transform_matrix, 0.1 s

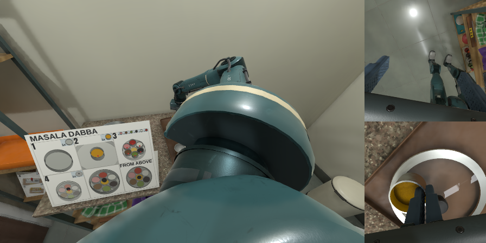R 325 -633 902, 1 -1 -100, -98 -22 0, 4. L 439 330 1263, 0 0 -100, 0 -100 0, 110. Base. Head -66 43. Camera 63 -76 1440, 30 -67 -68, -91 -41 0
right matrix: 0.219 -0.976 0.006 0.325 -0.976 -0.219 -0.008 -0.633 0.009 -0.004 -1.000 0.902; gripper: 0.004
left matrix: 1.000 0.002 0.001 0.439 0.002 -1.000 0.000 0.330 0.001 0.000 -1.000 1.263; gripper: 0.110
base: 0.000 0.000 0.000
head: -1.152 0.750

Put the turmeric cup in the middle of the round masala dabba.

right matrix: 0.219 -0.976 0.005 0.325 -0.976 -0.219 -0.006 -0.633 0.007 -0.003 -1.000 0.902; gripper: 0.000
head: -1.149 0.750
